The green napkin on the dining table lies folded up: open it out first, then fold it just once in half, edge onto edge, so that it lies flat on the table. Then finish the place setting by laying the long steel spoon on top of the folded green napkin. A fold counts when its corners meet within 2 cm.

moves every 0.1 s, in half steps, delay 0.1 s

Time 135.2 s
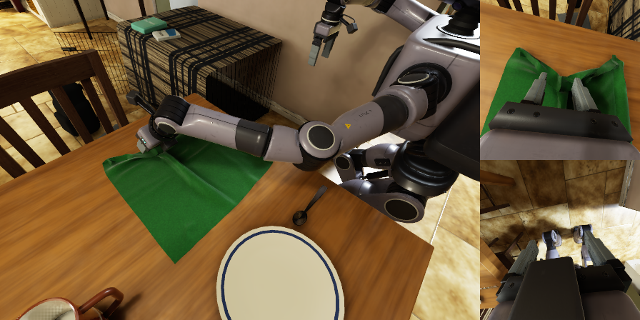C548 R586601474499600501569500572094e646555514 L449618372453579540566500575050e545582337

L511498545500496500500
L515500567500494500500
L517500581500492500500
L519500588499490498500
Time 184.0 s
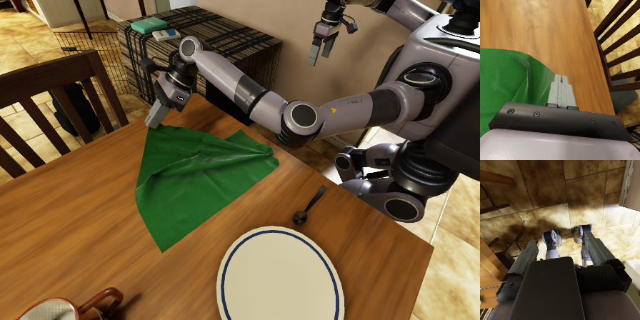C548 R586601474499600501569500572094e646555515 L452601372443576468452501588002e540579349

L518446424501510496500
L520456415503512495500
L521466413503512495500
L522482409503512495500
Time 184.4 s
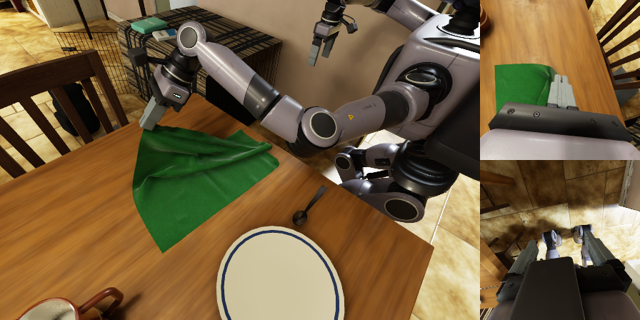C548 R586601474499600501569500572094e646555515 L455590356444579474459501591002e544574338

L522494409503512495500
L522508409500514494500
L523522411500514494500
L520536415503512495500
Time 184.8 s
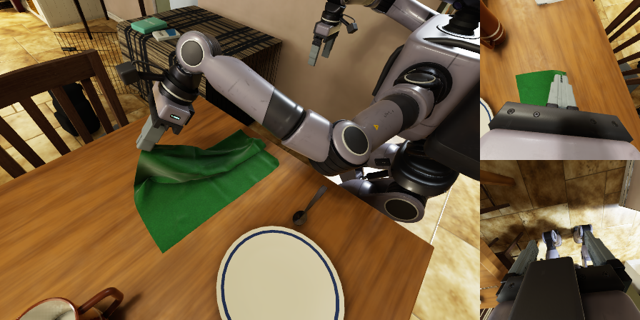C548 R586601474499600501569500572094e646555515 L460588337445581480468501595002e553571325

L519548420503510497500
L517558429501510496500e543490461
L516562437501508496500e536494471
L513562449501506498500
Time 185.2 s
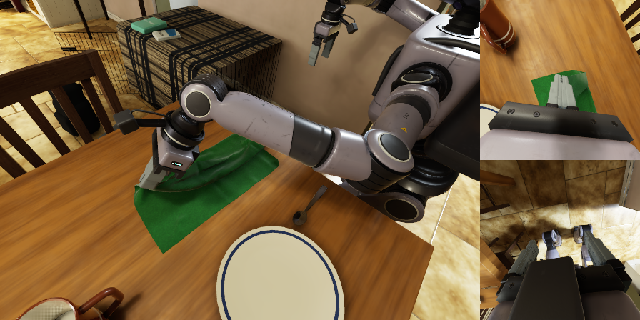C548 R586601474499600501569500572094e646555515 L464598320446583485475501597002e563568315

L511560457501504498500
L509560466501504498500
L506558471499504498500
L506548476499504498500
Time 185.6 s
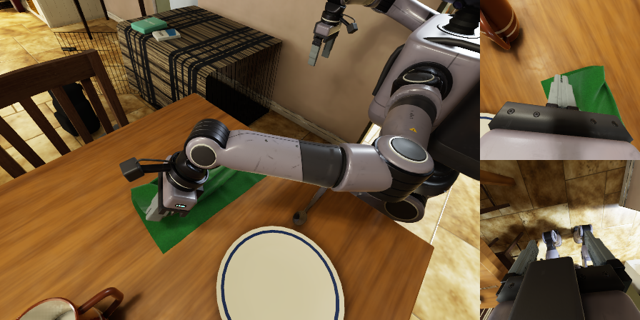C548 R586601474499600501569500572094e646555515 L466611311448584489479500598002e567567311

L506534484
L502518491500502500500
hold
L500500500
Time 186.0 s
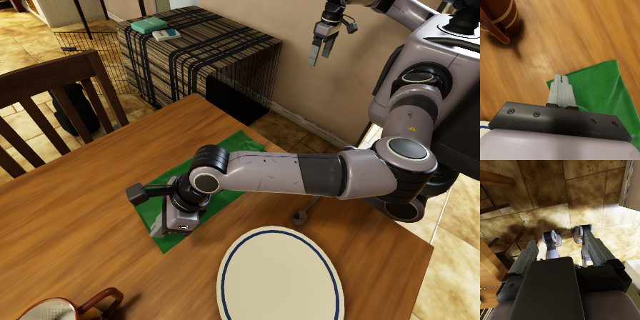C548 R586601474499600501569500572094e646555515 L467619307448585489481501598002e568567311

hold
hold
hold
L499518496
L499534490502500499500
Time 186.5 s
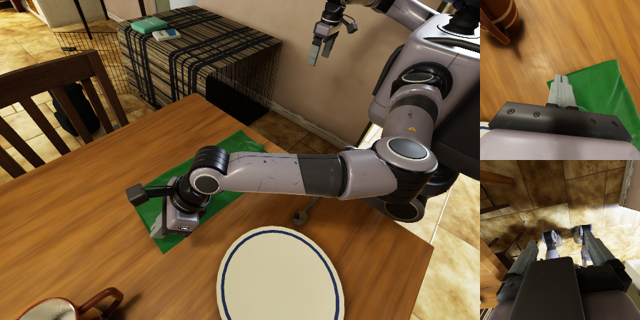C548 R586601474499600501569500572094e646555515 L467619307448585490481501598002e568567311

L499542490
L500534492500500500514
L499520496
hold
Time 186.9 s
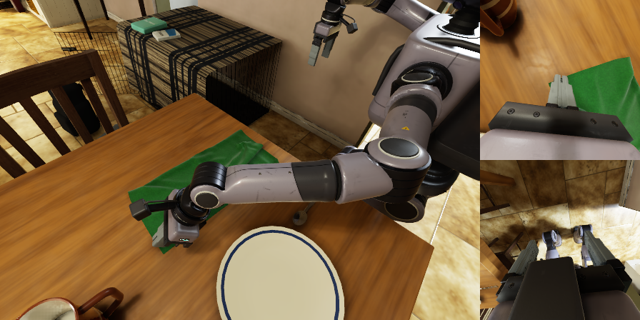C548 R586601474499600501569500572094e646555515 L467627305448585490481500598002e567567311

hold
L501500498
L504500486
L505500474
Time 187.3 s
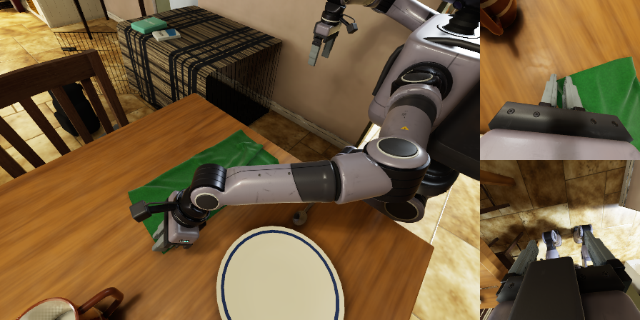C548 R586601474499600501569500572094e646555515 L467627305448585490481500598016e567567311

L507500465
L505498467
L505484474
L504472486
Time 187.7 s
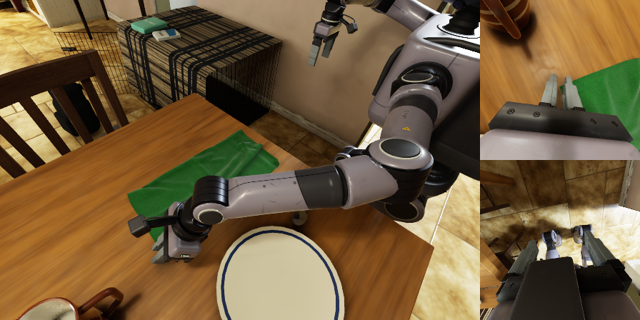C548 R586601474499600501569500572094e646555515 L468626298448585490481500598016e568567311

L502478493
L499492498
hold
hold
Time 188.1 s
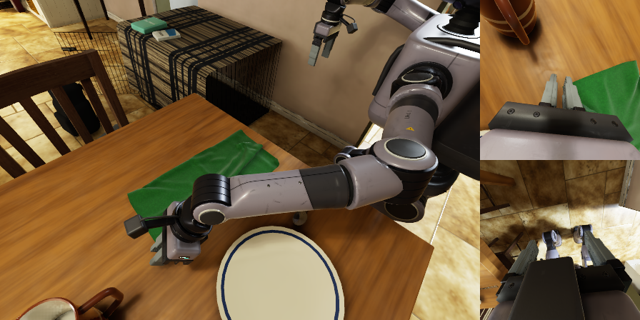C548 R586601474499600501569500572094e646555515 L468623297448585490481500598016e569567310

hold
L501484504
L503466512500500500508
L513460538501500498500
L522466569
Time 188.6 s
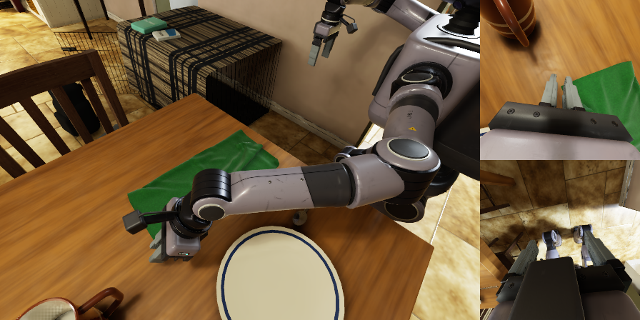C548 R586601474499600501569500572094e646555515 L469619298448585490481500598016e569566310

L529474587501502496500e520492488
L532482593500502494500
L538492591
L545502591503500495500
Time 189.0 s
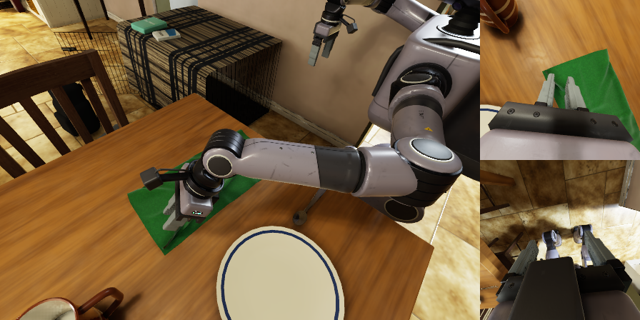C548 R586601474500600501569500572094e646555514 L474613314450586491482500598024e573564308

L548508588502502493500
L548512588502502493500
L550510588502502493500
L550508588
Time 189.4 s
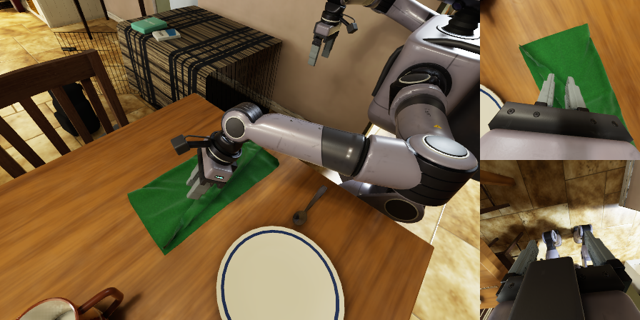C548 R586601474500600501569500572094e646555514 L484614333453588492483500598024e576561307

L550510588500502494500e487508506
L550512588502502493500e483514507
L550510588502502493500
L550510588
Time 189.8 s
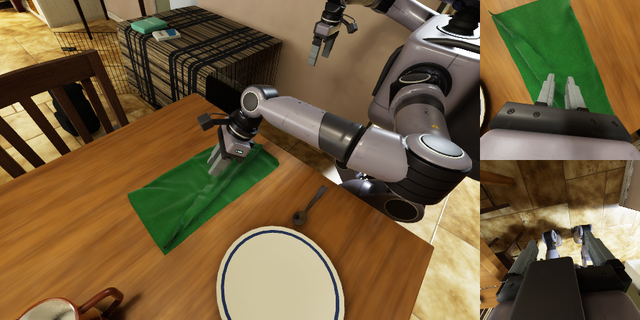C548 R586601474499600501569500572094e646555514 L495616351457590493484500599024e574562308

L550510588500502494500
L550510588502502493500
L550512588502502493500
L549512584500500494500
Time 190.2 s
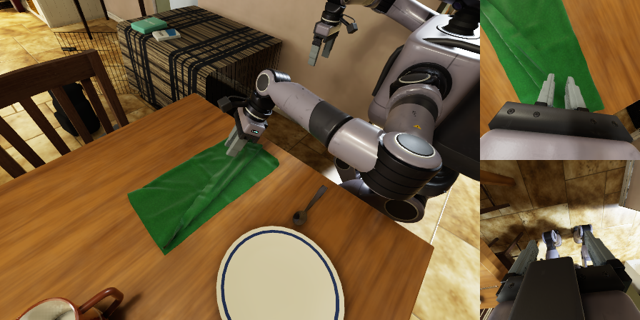C548 R586601474500600501569500572094e646555515 L506618369460591494485500599024e567565312

L537514564501500496500
L524518541
L512514520
hold
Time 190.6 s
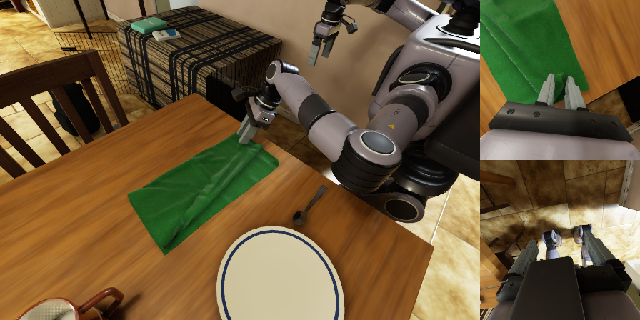C548 R586601474499600501569500572094e646555515 L514621383462592494485500599024e559570318

hold
hold
hold
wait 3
L496508499503494487500
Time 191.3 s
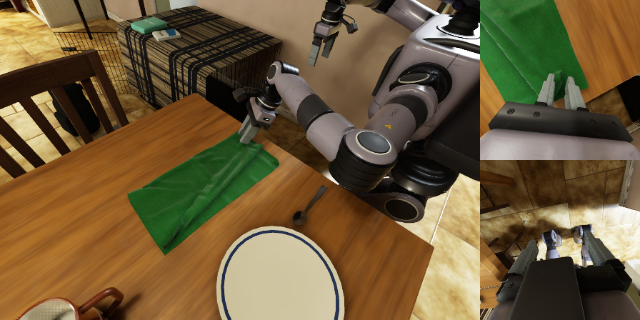C548 R586601474499600501569500572094e646555515 L514622384462593494485500599024e559570318

L494516500506486476500
L494520500506482471500
L496520501507482473500
L496512501503488482500
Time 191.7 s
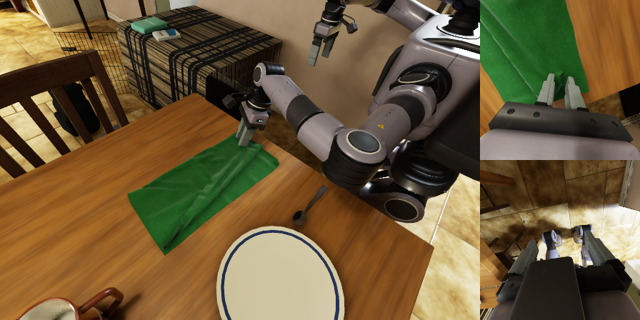C548 R586601474499600501569500572094e646555515 L513625384479598495475500597024e557572320

L498504501
hold
hold
L500502500
L500506500
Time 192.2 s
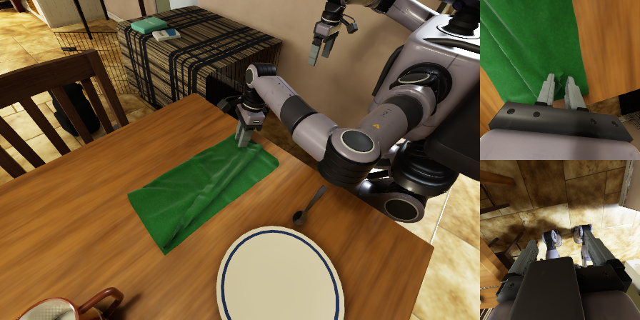C548 R586601474499600501569500572094e646555515 L513626384484599495472500596024e555573322

L499510498
L499512498
L500512500
L500512500
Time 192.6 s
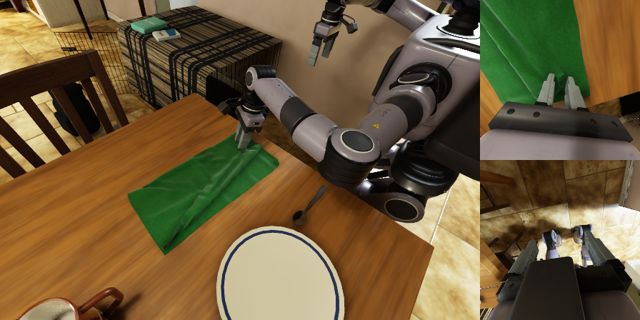C548 R586601474499600501569500572094e646555515 L513628383484599495472500596024e555573322

L500512500
L500500500
hold
hold
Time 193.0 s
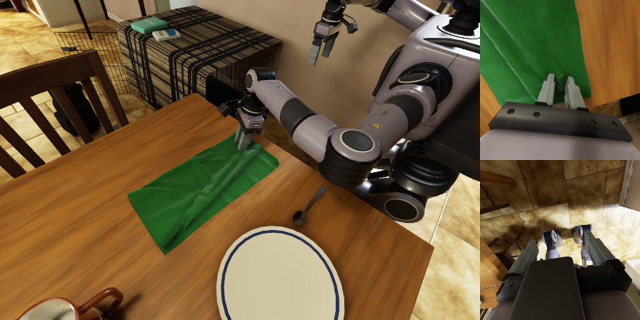C548 R586601474499600501569500572094e646555515 L513629384484599495472500596024e555573322

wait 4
L500500500
L500500500500500500490
L500500500500500500490
L500500500500500500490
hold
hold
L500500500500500500493
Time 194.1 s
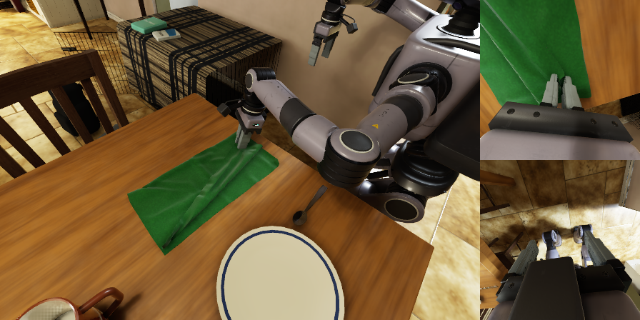C548 R586601474499600501569500572094e646555515 L513629384484599495472500596014e555573322

L500500500500500500493
L500500500500500500495
hold
hold
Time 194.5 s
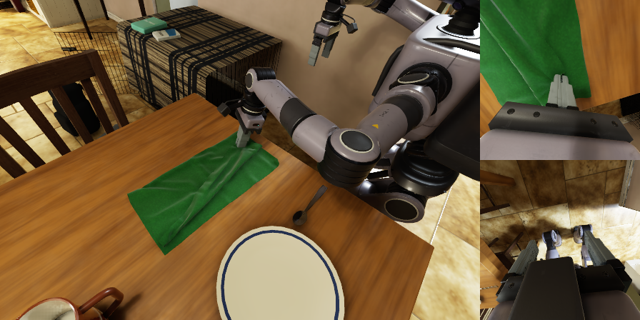C548 R586601474499600501569500572094e646555515 L513629384484599495472500596002e555573322

hold
hold
hold
hold
L501502502
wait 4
L505486496502492499500
L509472495503484497500
L510462493503480495500
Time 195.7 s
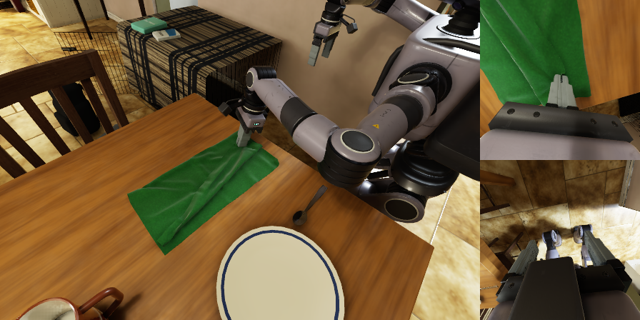C548 R586601474500600501569500572094e646555515 L513627383484599495468500595002e555573322

L510466493501482496500
L507478496501488498500
hold
hold
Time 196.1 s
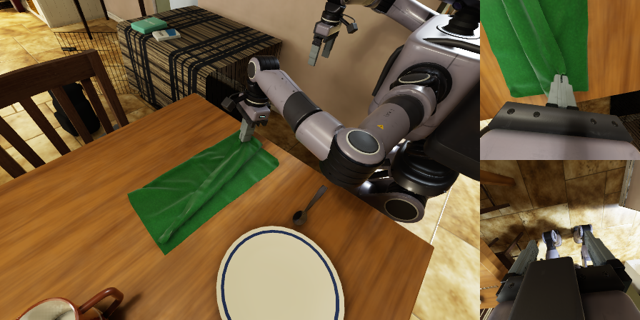C548 R586601474499600501569500572094e646555515 L515621382487599495458499591002e556572321

hold
L505494496501492498500
L510488493504484493500
L518482489507476488500
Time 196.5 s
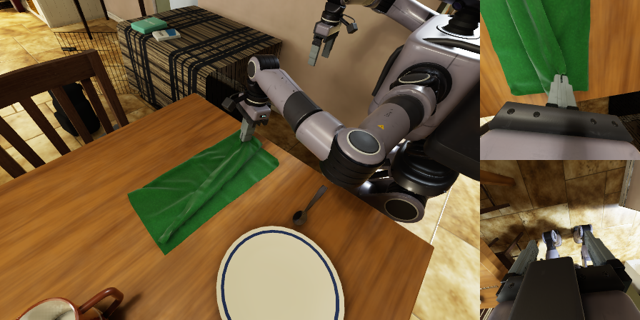C548 R586601474499600501569500572094e646555515 L516620382489599495455499589002e556572321

L521480486508472485500
L522478483507470488500
L525482485506468490500
L529486484503466495500
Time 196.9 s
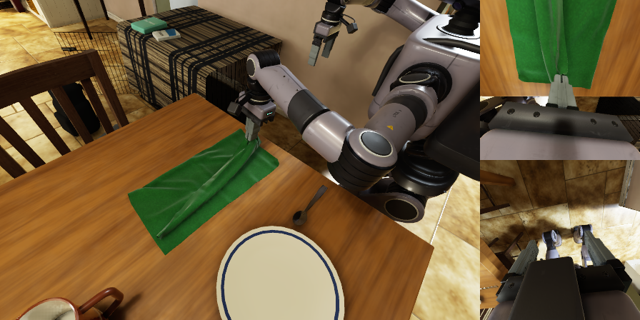C548 R586601474499600501569500572094e646555515 L520616379498600499438500578002e559570318

L530490481501464498500
L531492479499464498500
L531498479499466498500
L531504479500466500500
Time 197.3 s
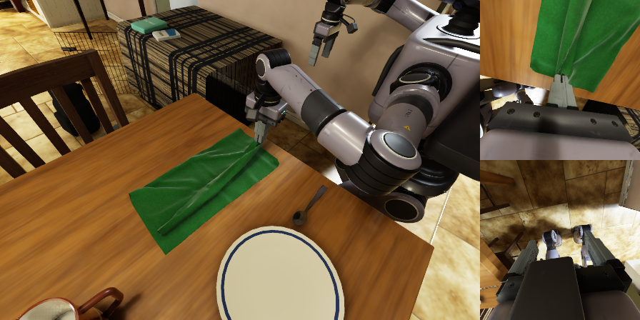C548 R586601474500600501569500572094e646555515 L527614375500600499420500559002e564567314

L531510479502464499500
L529514479502464499500
L528520480499466498500
L528528480499466498500
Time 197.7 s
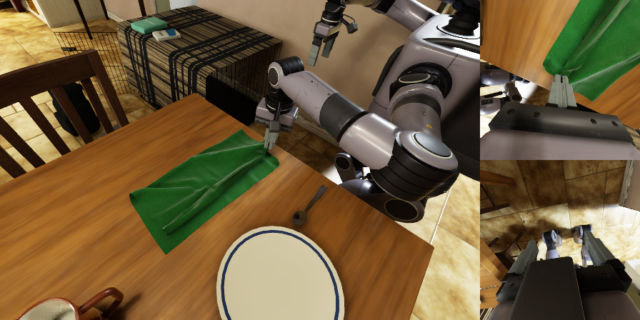C548 R586601474499600501569500572094e646555515 L533616370500600500407500537002e571562309

L526532482500466500500e531490483
L521528486500472500500
L512522490500480500500
L507514494500488500500
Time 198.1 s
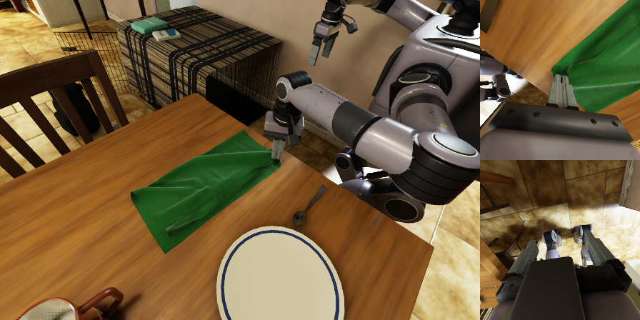C548 R586601474499600501569500572094e646555515 L538622367500600500401501516002e577560307

hold
hold
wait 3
L498508501500502500500
L496518501500504500500
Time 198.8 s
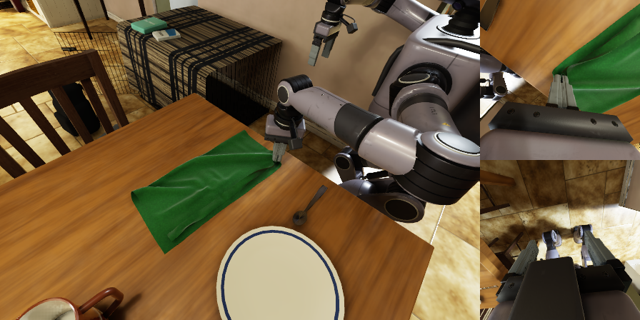C548 R586601474499600501569500572094e646555515 L538624366500600500401500513002e578559306

L494522502500506500500
L494520502501506502522
L496512501
hold
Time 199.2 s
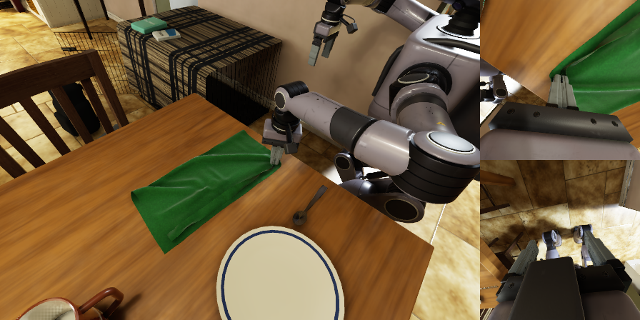C548 R586601474499600501569500572094e646555515 L537628367500600500401500516002e576560307

hold
hold
hold
hold
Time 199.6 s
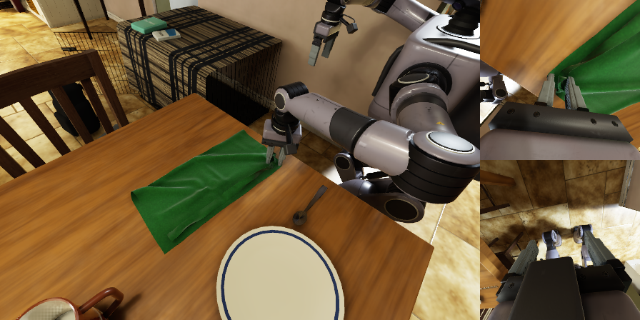C548 R586601474499600501569500572094e646555515 L537628367500600500401500516024e576560307

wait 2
L504496499
L508492498
L516492498
L524498495
L526504495
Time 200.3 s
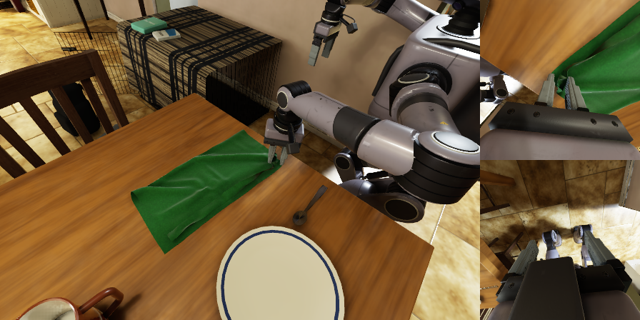C548 R586601474499600501569500572094e646555515 L539627366500600500401499516024e578559306

L524506495
L519508495
L515510496
L508508498
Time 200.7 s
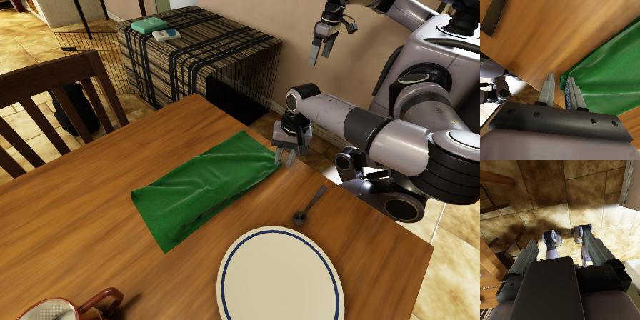C548 R586601474499600501569500572094e646555515 L544628365499600500401499516024e581557305

L502506499
L500504500
hold
hold
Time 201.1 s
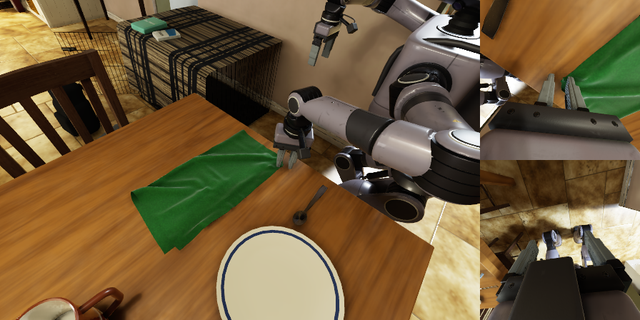C548 R586601474499600501569500572094e646555515 L545629365499600500401499516024e582557305

L504492499
L508480500
L510468499
L510464497
L508476498
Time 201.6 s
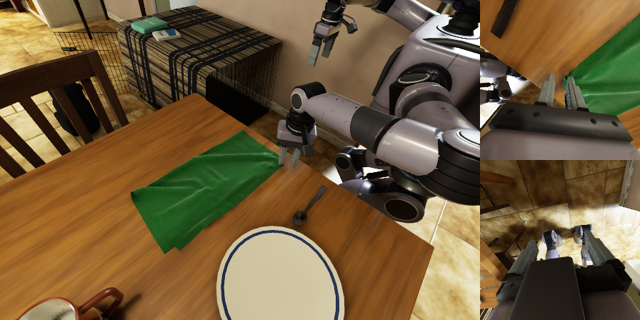C548 R586601474499600501569500572094e646555515 L546625365499600500401499516024e584556304

Le501510498
L500500500
hold
L497500497499502498500
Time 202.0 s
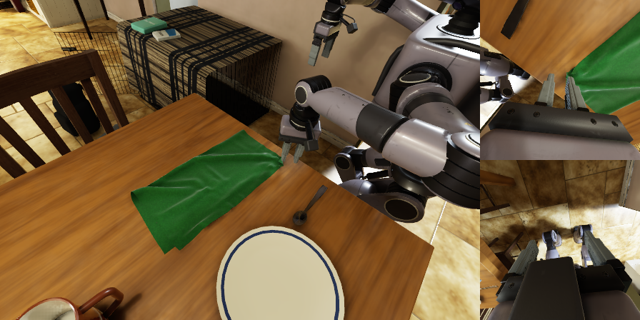C548 R586601474499600501569500572094e646555515 L547622365499600500401499516024e585557303

L479494483498508499500
L459490464494516502500
L437484447491522505500
L423482434488528503476
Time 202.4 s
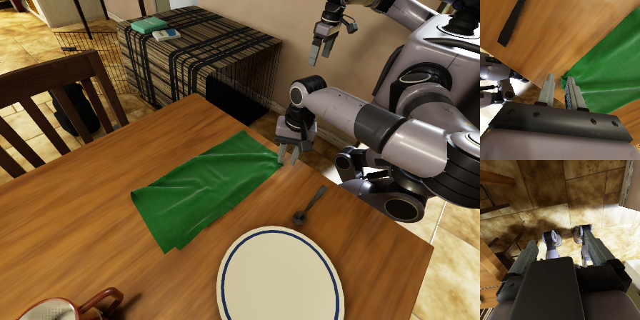C548 R586601474499600501569500572094e646555515 L543621361500600498402500522024e585557303

L419484427488530503500
L419488425487532506500
L420492423486532510500e492506502
L419498421485532513500
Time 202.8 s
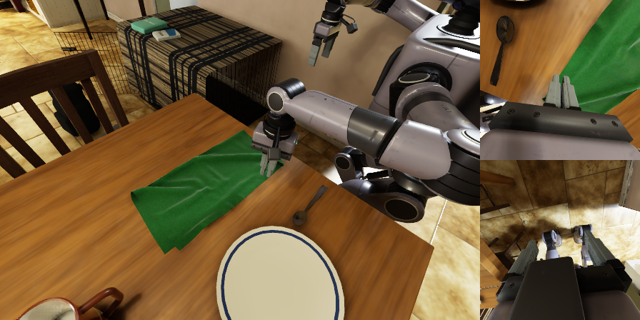C548 R586601474499600501569500572094e646555515 L526618347496600491409500542000e583556304

L419504419485532515500
L421506418485532515500
L421506418485534515500
L421506418485534515500
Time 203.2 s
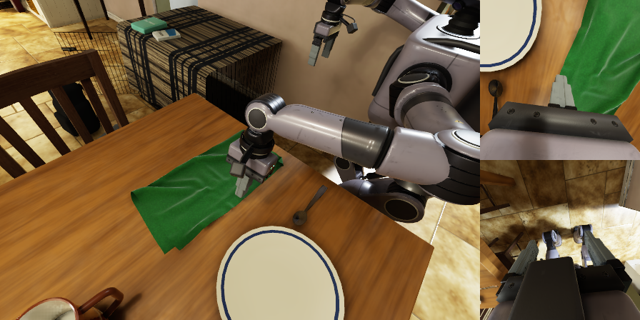C548 R586601474499600501569500572094e646555515 L509618330485597484422498562000e582557305

L421506418485532515500e483512505
L421506420485532515500e481516505
L424508424485532515500e479520506
L430508428487532514500
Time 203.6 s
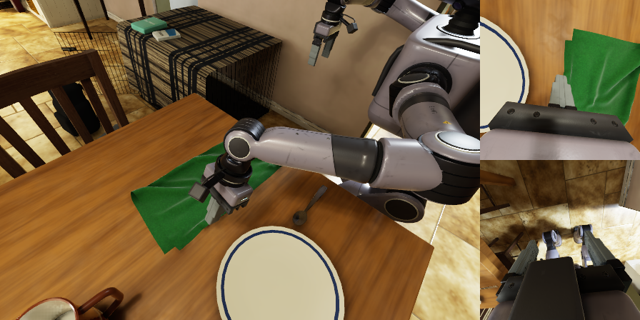C548 R586601474499600501569500572094e646555515 L493620313472594480439498579000e578559306

L447510446491522511500
L465512466493512506500
L483508484
hold
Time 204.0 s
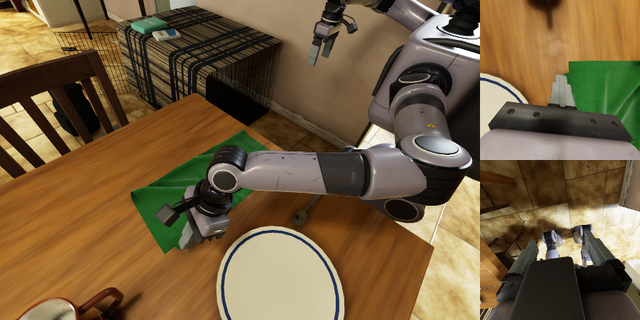C548 R586601474499600501569500572094e646555515 L482622302462590479453500588000e574562307

hold
hold
L492508500
L485516498501502502500
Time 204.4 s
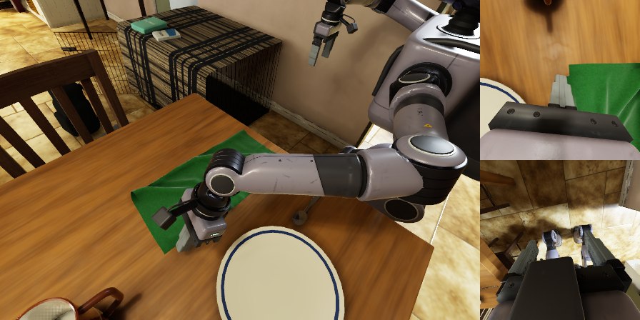C548 R586601474499600501569500572094e646555515 L481623301462590479453501588000e574562308

L481520499
L483518499
L489510499
L496504499
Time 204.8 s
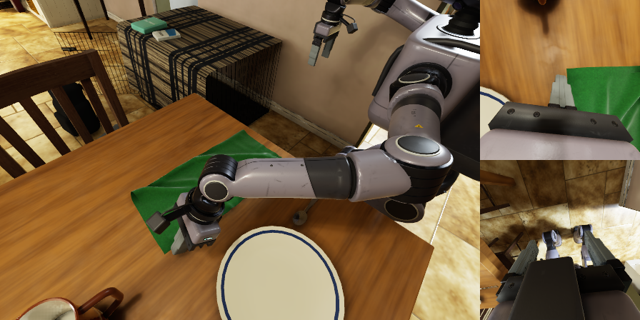C548 R586601474499600501569500572094e646555515 L478626301461590480454500589000e571564309

hold
hold
hold
L500504500
L500510500
